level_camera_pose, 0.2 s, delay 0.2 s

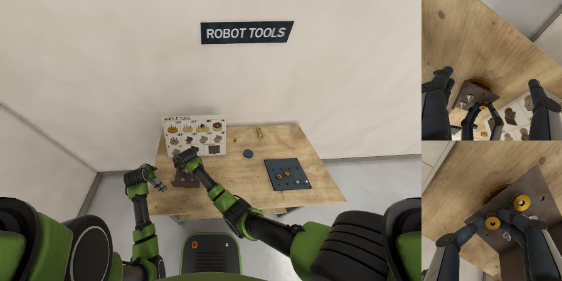R -170 813 402, 0 100 0, 81 0 -58, 23, tips 0 -21 145, 12 20 146, -12 20 147. L -304 790 339, 22 97 13, -50 0 86, 126, tips 0 75 145, 12 -74 147, -12 -74 147. Base. Head 0 52. Camera 887, 0 78 62, 100 0 0
R457703351500600500581500442023t500500500i500500500m500500500 L424697335522597513450500586126t500500500i500500500m500500500 B500500500 E500500

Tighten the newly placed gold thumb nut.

R457704350500600500582500442083t500467500i500533501m500532500
